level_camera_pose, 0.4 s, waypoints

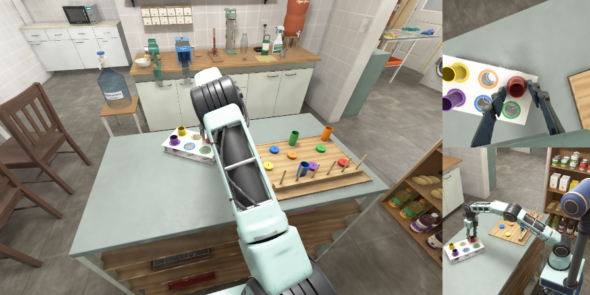R -50 556 710, -1 100 8, 99 0 14, 56. Base. Camera 643, 0 67 74, 100 0 0
R487639427499600508599500514056 B500500500

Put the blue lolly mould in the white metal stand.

R498632422499600507599500514056
